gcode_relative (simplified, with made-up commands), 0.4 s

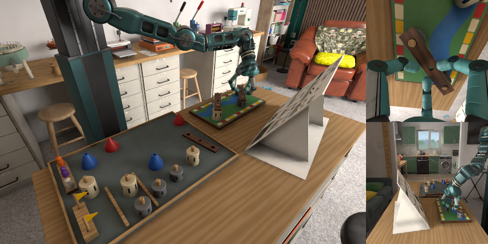R 578 325 57, -2 -5 -100, -80 60 -1, 32, tips 0 -24 135, 25 14 137, -18 10 136. Base. Camera 829 -546 470, -47 68 -56, 83 56 -2

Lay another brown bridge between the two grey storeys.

G91 G1 X-0.4 Y0.0 Z-8.5 A0.0 B0.0 C0.0 S17.5
